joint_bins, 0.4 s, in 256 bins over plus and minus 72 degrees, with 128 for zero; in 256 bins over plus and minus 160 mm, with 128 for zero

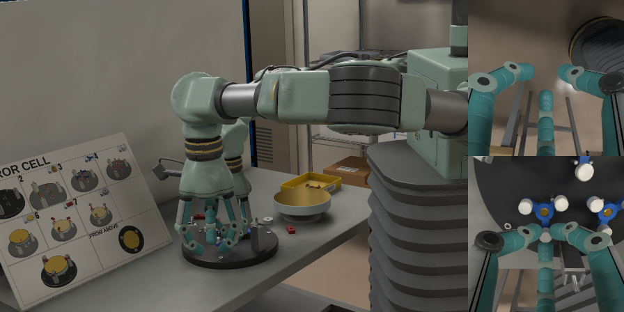R joints 86 31 -98 100 -125 97 21, 499 -135 63, 0 0 -100, -95 -32 0, 10, tips 0 -14 146, 11 6 147, -11 6 146. L joints 113 42 -112 92 -104 100 -75, 533 264 210, 0 0 -100, 0 -100 0, 29, tips 0 23 146, 20 -11 147, -19 -11 147. Torso joints 428. Base. Camera 491 1294 647, 0 -96 -27, -100 2 -6

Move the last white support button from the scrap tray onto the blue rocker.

128 128 128 128 128 128 128 0 128 128 128 128 128 128 128 128 128 128 128 128 128 128 128 128 53 128 128 128 128 128 128 128 128 128 128 128 128 128
